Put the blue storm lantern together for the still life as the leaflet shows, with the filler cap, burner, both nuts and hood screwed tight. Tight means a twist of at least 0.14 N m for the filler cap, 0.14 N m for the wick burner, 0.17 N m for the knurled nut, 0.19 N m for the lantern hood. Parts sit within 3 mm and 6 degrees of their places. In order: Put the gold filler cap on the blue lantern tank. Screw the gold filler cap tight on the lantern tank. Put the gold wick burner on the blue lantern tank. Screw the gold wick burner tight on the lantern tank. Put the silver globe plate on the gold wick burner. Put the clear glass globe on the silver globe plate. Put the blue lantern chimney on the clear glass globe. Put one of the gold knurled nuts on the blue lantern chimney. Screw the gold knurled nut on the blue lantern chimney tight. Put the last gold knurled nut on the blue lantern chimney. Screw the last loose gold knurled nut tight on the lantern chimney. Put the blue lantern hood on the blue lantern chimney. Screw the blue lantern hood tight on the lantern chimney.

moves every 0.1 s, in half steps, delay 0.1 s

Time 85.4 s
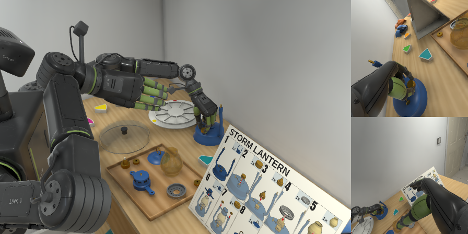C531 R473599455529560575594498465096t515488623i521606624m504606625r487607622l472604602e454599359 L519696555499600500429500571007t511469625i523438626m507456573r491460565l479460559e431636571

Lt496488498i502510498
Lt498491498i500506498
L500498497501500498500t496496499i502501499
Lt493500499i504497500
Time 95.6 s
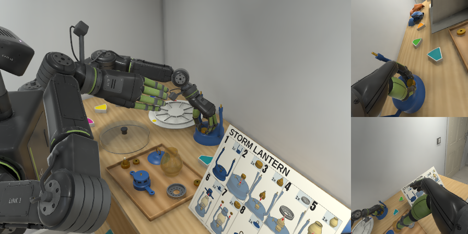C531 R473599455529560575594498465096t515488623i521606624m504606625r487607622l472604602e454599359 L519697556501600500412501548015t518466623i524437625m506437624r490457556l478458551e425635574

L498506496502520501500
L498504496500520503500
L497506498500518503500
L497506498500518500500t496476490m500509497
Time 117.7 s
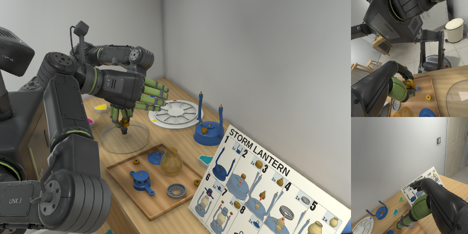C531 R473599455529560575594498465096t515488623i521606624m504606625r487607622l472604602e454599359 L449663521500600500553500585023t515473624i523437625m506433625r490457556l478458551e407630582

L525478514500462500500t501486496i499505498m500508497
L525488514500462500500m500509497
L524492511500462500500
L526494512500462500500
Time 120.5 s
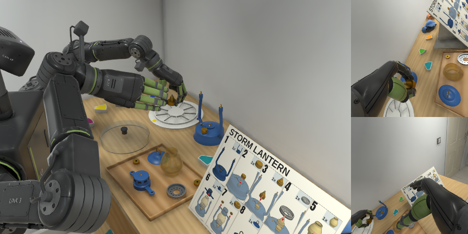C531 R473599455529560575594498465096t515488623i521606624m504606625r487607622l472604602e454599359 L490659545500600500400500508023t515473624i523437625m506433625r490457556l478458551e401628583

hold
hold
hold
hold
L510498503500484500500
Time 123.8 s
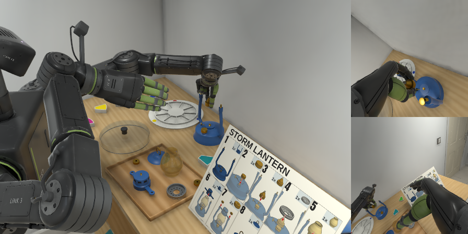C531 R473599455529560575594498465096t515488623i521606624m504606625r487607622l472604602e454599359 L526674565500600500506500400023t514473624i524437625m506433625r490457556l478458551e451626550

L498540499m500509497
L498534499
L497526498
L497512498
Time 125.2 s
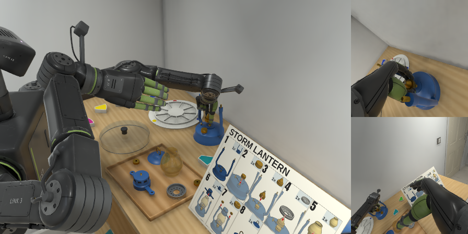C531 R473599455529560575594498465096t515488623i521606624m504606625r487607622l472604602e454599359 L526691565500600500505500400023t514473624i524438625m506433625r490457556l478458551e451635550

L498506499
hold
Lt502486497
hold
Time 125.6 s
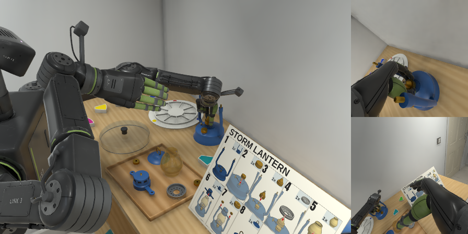C531 R473599455529560575594498465096t515488623i521606624m504606625r487607622l472604602e454599359 L526693565500600500505500400023t514473624i524438625m506433625r490457556l478458551e451636550

hold
L497498498
L497500498
L497502498
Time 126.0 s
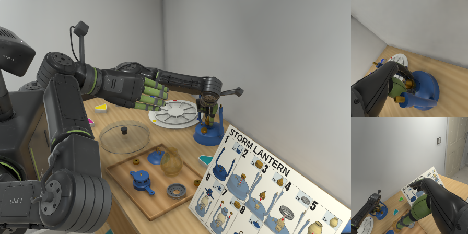C531 R473599455529560575594498465096t515488623i521606624m504606625r487607622l472604602e454599359 L526693565500600500505500400023t515473624i524437625m506433625r490457556l478458551e451637550

L498502499
hold
L498500496
L498500496
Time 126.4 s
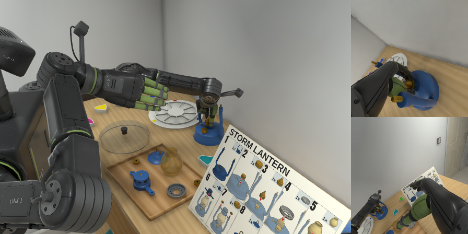C531 R473599455529560575594498465096t515488623i521606624m504606625r487607622l472604602e454599359 L526694565500600500506500400023t515473624i524437625m506433625r490457556l478458551e451637550

L498502499
L498504499
L498496499t501484495m499510496
Lt501483495i499506499m499511496
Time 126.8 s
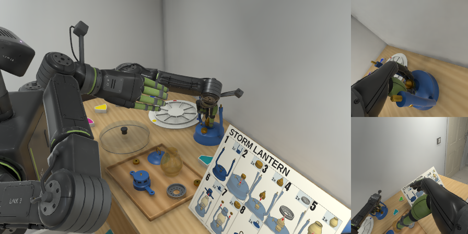C531 R473599455529560575594498465096t515488623i521606624m504606625r487607622l472604602e454599359 L526694565500600500506500400023t515473624i524438625m506433625r490457556l478458551e451637549

L498498499
Li499507498m500511496
hold
hold
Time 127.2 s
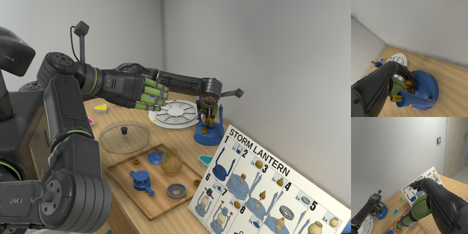C531 R473599455529560575594498465096t515488623i521606624m504606625r487607622l472604602e454599359 L526694565500600500505500400022t515472624i524438625m505433625r490457556l478458551e451637549

Lt501487497i499504499m500509497
L498498499
L500498500
L502500501t500486496
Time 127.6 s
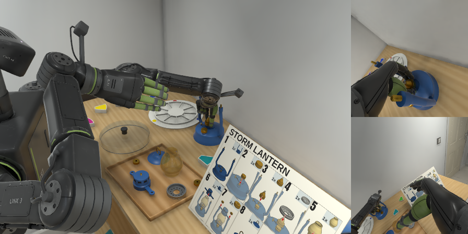C531 R473599455529560575594498465096t515488623i521606624m504606625r487607622l472604602e454599359 L526694565500600500505500400023t516473624i524437625m506433625r490457556l478458551e452637549

L499500502
L496500502500502500500t501485495i499505498m500510496
L494500501500504500500t501483495i499506498m500511496
L493498500500504500500t501480494i499507498
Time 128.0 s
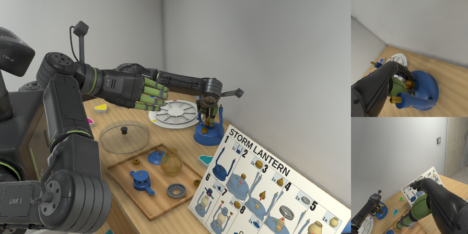C531 R473599455529560575594498465096t515488623i521606624m504606625r487607622l472604602e454599359 L526694565500600500504500400022t515473624i524438625m506433625r490457556l478458551e451637550

L494498498500504500500m500512496
L495500496501506498500t501480494i498508498m500512495
L496500495500508500500t500482495i498507498m500511496
L498500493500508500500t501480494i498508497m500513495
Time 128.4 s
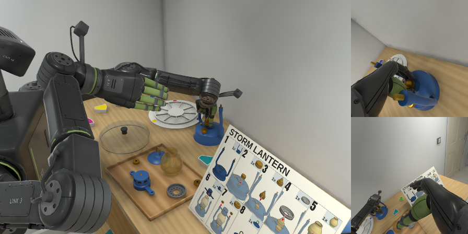C531 R473599455529560575594498465096t515488623i521606624m504606625r487607622l472604602e454599359 L526695565500600500500500400022t516472624i524438625m506433625r490457556l478458551e450637552

L499498492500508500500
L500500493500510500500t501480494
L504500495500512500500m500512495
L504498498500512500500t500482495i499506498m500511496
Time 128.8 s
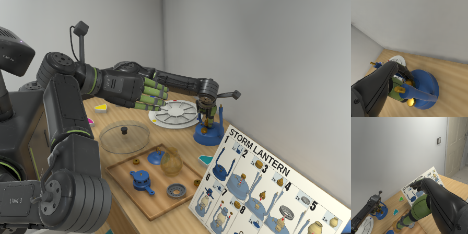C531 R473599455529560575594498465096t515488623i521606624m504606625r487607622l472604602e454599359 L526695565500600500495500400022t515472624i523438625m506433625r490457556l478458551e449637553

L503498500500514500500t501480494i499507498m500512495
L500500503500516500500
L499500504500516500500t501482495i499506499m500511496
L496498502500516500500t501480494i499507498m499512496
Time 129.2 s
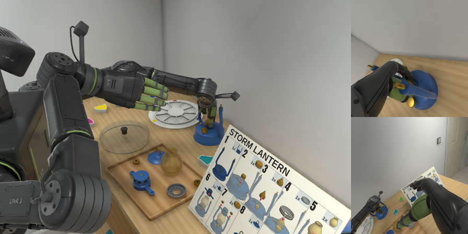C531 R473599455529560575594498465096t515488623i521606624m504606625r487607622l472604602e454599359 L527695565500600500484500401022t515473624i523438625m506434624r490457556l478458551e447637555

L494498501498516499500
L496500499498518499500
L497500498500518500500t501483495i499505498m500511496
Lt501481494i499506498
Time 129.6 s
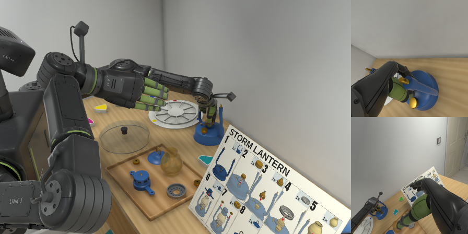C531 R473599455529560575594498465096t515488623i521606624m504606625r487607622l472604602e454599359 L527695565500600500472500404022t515473624i524438625m505434625r490457556l478458551e444637559

L497500498500504500500t501480494i499507498m500512495
hold
hold
L497496500
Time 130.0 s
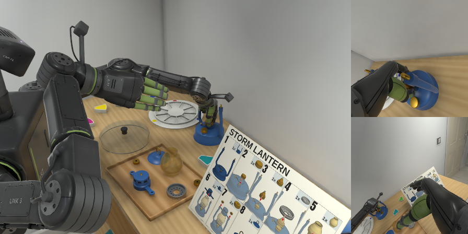C531 R473599455529560575594498465096t515488623i521606624m504606625r487607622l472604602e454599359 L526695565500600500467500406022t515472624i524438625m506433625r490457556l478458551e443637560

L497492500
Lt500483495i499506498m500511496
Lt500487497i499504499m500509497
hold
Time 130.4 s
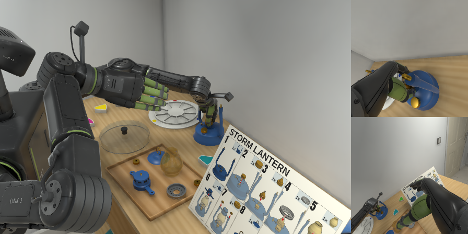C531 R473599455529560575594498465096t515488623i521606624m504606625r487607622l472604602e454599359 L526694565500600500467500406022t515472624i524438625m506433625r490457556l478458551e443637560

hold
Lt500486496
hold
hold
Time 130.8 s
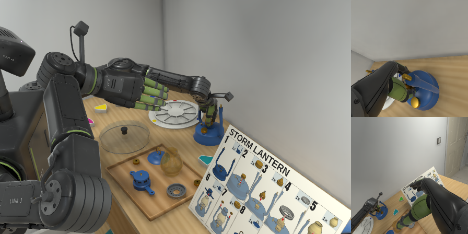C531 R473599455529560575594498465096t515488623i521606624m504606625r487607622l472604602e454599359 L526694565500600500467500406022t515473624i524438625m506433625r490457556l478458551e443637560

L498494499
L500492497
hold
hold
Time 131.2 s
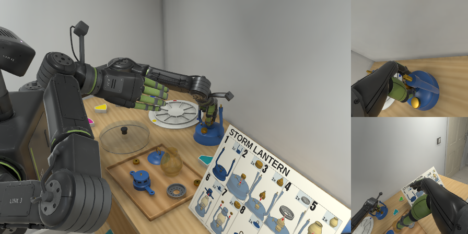C531 R473599455529560575594498465096t515488623i521606624m504606625r487607622l472604602e454599359 L526693565500600500467500406022t515473624i524438625m506433625r490457556l478458551e443636560

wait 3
L498496499500484500500
L498496499500470500500
L500498497500464500500
L498498496502462501500
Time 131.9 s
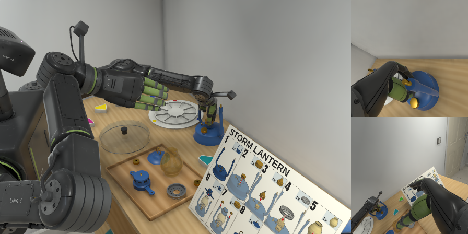C531 R473599455529560575594498465096t515488623i521606624m504606625r487607622l472604602e454599359 L526693565500600500481500402022t515473624i524438625m506433625r490457556l478458551e447637556

L498496496502464501500
L498496499500468500500
L498496499500472500500
L497498498500478500500
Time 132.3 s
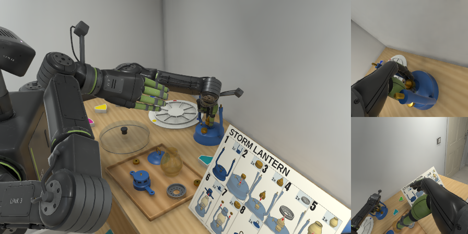C531 R473599455529560575594498465096t515488623i521606624m504606625r487607622l472604602e454599359 L527693565500600500504500400022t515473624i524438625m506433625r490457556l478458551e451638550

L497498498501488498500
hold
hold
L498496499
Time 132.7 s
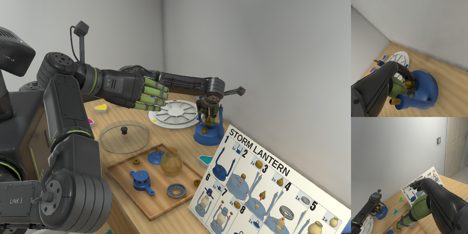C531 R473599455529560575594498465096t515488623i521606624m504606625r487607622l472604602e454599359 L527693565500600500515500401022t515473624i524438625m506433625r490457556l478458551e453638546

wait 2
L498500499
hold
L497502500
L496502499
